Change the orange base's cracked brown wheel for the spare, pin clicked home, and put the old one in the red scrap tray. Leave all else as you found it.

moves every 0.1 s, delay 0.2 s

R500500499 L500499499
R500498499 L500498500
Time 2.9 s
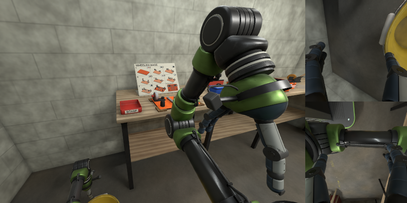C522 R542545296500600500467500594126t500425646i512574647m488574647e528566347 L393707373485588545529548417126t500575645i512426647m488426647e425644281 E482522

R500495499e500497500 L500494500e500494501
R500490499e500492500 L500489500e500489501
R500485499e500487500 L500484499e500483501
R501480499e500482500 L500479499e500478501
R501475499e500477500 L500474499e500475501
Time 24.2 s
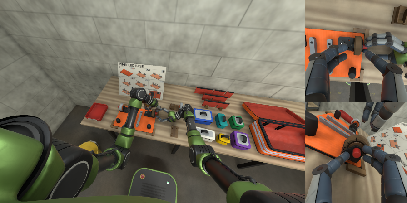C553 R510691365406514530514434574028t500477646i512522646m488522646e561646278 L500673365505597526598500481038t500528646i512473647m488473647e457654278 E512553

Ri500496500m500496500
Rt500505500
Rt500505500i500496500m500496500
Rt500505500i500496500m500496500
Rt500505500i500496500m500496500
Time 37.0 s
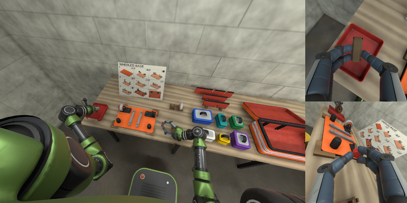C553 R521680336422512562538430561007t500486645i512512646m488509646e557658227 L384682368480578559596503528016t500518644i512484646m488484646e436656269 E512553

L501510498
L501508498
hold
Rt500506497m500499500 L501501499t500486495i500512495m500512496
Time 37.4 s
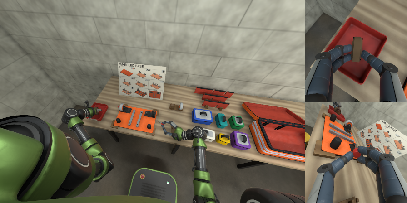C553 R521680336422512562538430561007t500486645i512512646m488509646e557658227 L385687368481578559596503528016t500518644i512484646m488484646e437656268 E512553

Lt500495499i500504499m500504499
Lt500501500i500499500m500499500
Lt500502500i500498500m500498500
Lt500503500i500497500m500497500
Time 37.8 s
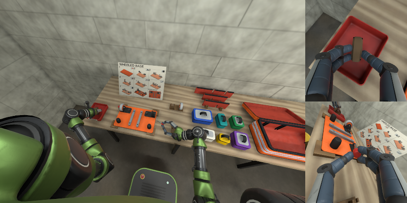C553 R521680336422512562538430561007t500487645i512512646m488509646e557658227 L385688368480578559596503528018t500518645i512484646m488484646e437656268 E512553

Lt500504500i500496500m500496500
Lt500509500i500491500m500491500
Lt500507500
hold
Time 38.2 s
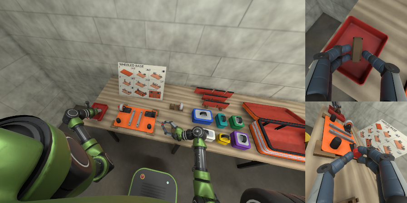C553 R521680336422512562538430561007t500487644i512512646m488509646e557658227 L385688368480578559596503528025t500522645i512480646m488480646e437656268 E512553

Li500497500m500497500
hold
hold
hold
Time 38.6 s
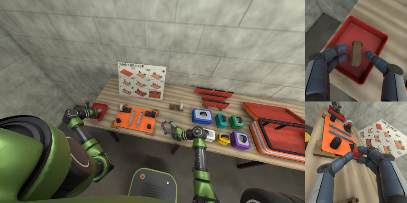C553 R521680336422512562538430561007t500487644i512512646m488509646e557658227 L385688368480578559596503528038t500528645i512473646m488473646e437656268 E512553

hold
hold
hold
L500491499
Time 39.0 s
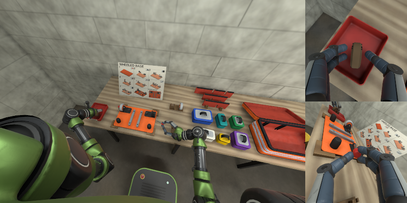C553 R521680336422512562538430561007t500487644i512512646m488509646e557658227 L385688368480578559596503528038t500528645i512473646m488473646e437656268 E512553

L501481499
L507470500500501500500
L517464501499502500500
L536465503498503500500
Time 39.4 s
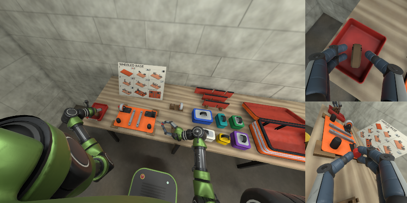C553 R521680336422512562538430561007t500487644i512512646m488509646e557658227 L385685368480578559596503528038t500528645i512473646m488473646e437656268 E512553

L554469504497504500500
Rt500505499i500492497m500498499 L569474505497505499500
L576478504496506499500
L580483504496506499500
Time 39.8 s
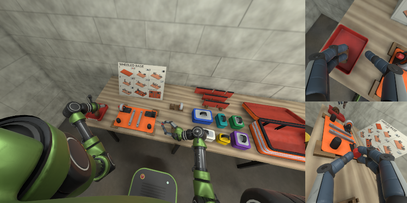C553 R521680336422512562538430561007t500487644i512512646m488509646e557658227 L399673369482580557597504524038t500528645i512473646m488473646e439656268 E512553

L582489503496507499500
L582494502496507499500
L582498502496507499500
L582500501496507499500
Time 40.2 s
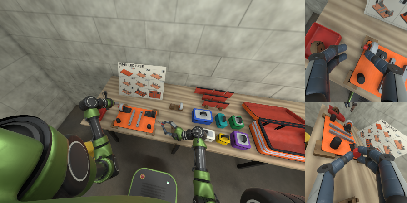C553 R520680336422512562538430561007t500487645i512512646m488509646e557658227 L426668371487583554598505517039t500528645i512473646m488473646e445657266 E512553

L583500501496507498500
L583500501496507498500
L583500502496507498500
L583499502496507499500
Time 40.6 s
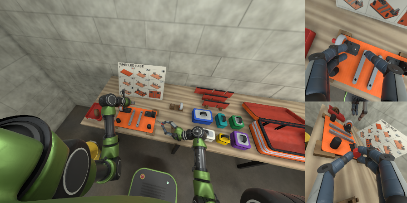C553 R520680336422512562538430561007t500487645i512512646m488509646e557658227 L455668372492586551600504509039t500528645i512473646m488473646e448657265 E512553

L583499502495507499500
L583498503495507498500
L583499503495507498500
L582499503496508498500
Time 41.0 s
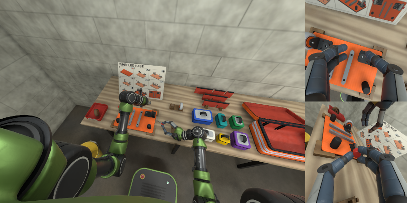C553 R520680336422512562538430561007t500487645i512512646m488509646e557658227 L485668373496589546600504501039t500528645i512473646m488473646e453656271 E512553

L582500502496508498500
L581501503496507499500
L580502505496506499500
L573504507497506499500
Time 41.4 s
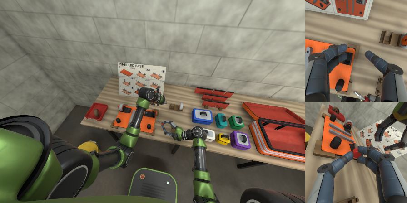C553 R520680336422512562538430561007t500487645i512512646m488509646e557658227 L514668375501591541600502492039t500528645i512473646m488473646e461653281 E512553

L566506509497505498500
L559509511497504498500
L556510513498504498500
L550511513499503499500
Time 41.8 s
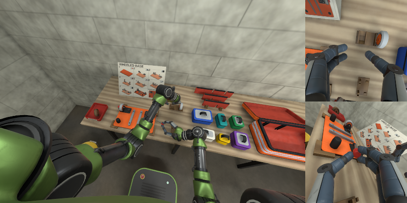C553 R520680336422512562538430561007t500487645i512512646m488509646e557658227 L539670377504593537599501485039t500528645i512473646m488473646e473647291 E512553

L543510512499503499500
L531508509
L521505507
L510502504
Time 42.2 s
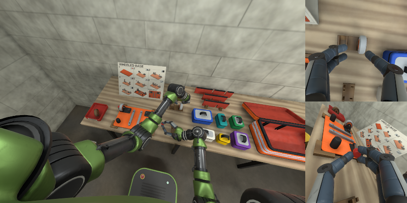C553 R520680336422512562538430561007t500487645i512512646m488509646e557658227 L557674382506594534598501482039t500528645i512473646m488473646e483640298 E512553

hold
hold
hold
hold
hold
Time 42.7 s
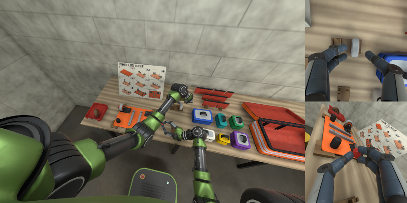C553 R520680336422512562538430561007t500487645i512512646m488509646e557658227 L561675383507594534598500481039t500528645i512473646m488473646e487636301 E512553

L498500499
L497500500
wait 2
L499499499
hold
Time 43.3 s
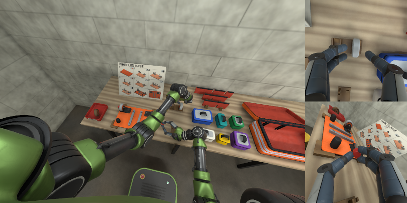C553 R520680336422512562538430561007t500487645i512512646m488509646e557658227 L560676383507594534598500481039t500528645i512473646m488473646e486637301 E512553

hold
L499505499t500499500i500501500m500501500
L499511499t500495499i500504499m500504499
L499517498499500500500t500499500i500501500m500501500
L499518498t500493499i500506499m500506499
L499517498t500499501i500502501m500501501
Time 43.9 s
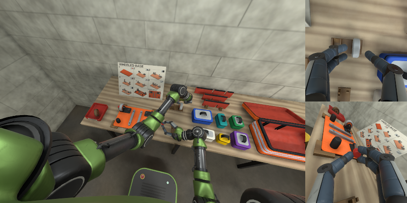C553 R520680336422512562538430561007t500487645i512512646m488509646e557658227 L560677383507594534598500481037t500527645i512474646m488474646e486637301 E512553

L498516499t500495499i500504499m500504499
L499513499t500502501i500499501m500499501
L499511499
L499507499t500502501m500499501
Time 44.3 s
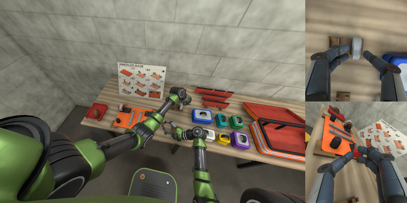C553 R520680336422512562538430561007t500487645i512512646m488509646e557658227 L560684383507594533598500481029t500523645i512477646m488477646e486637300 E512553

hold
hold
hold
Lt500495500i500506500m500505500
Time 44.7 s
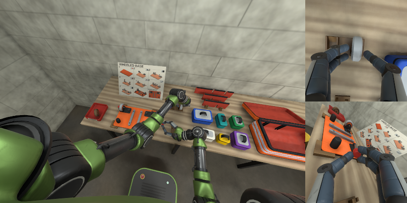C553 R520680336422512562538430561007t500487645i512512646m488509646e557658227 L560687383507594533598500481031t500525645i512476647m488476647e486637300 E512553

hold
Lt500495500m500505500
Lt500495500i500506500m500506500
Lt500495500i500506500m500505500
Lt500501500i500503500m500506500
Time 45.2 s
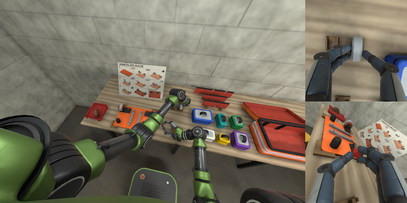C553 R520680336422512562538430561007t500487645i512512646m488509646e557658227 L560687383507594533598500481022t500520645i512481647m488481647e486637300 E512553

Lt500495498i500504498m500504498
Lt500487494i500509496m500509496
Lt500478491i500514494m500513494
Lt500478490i500516494m500515494
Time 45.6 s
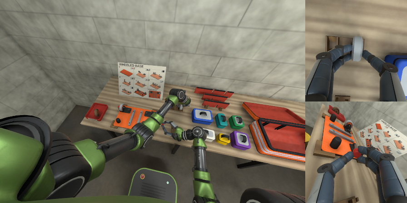C553 R520680336422512562538430561007t500487645i512512646m488509646e557658227 L560687383507594534598500481019t500520646i512484647m488484647e486637300 E512553

Li500516493
Lt500480491
Lm500516493
hold
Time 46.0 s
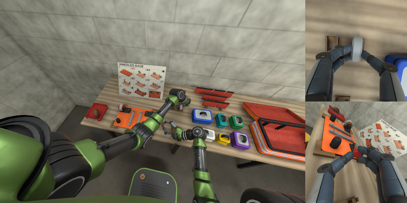C553 R520680336422512562538430561007t500487645i512512646m488509646e557658227 L560687383507594533598500481016t500517644i512484647m488484646e486637300 E512553

hold
L499494499
L499488499
L500482499
L500479499
L498473499
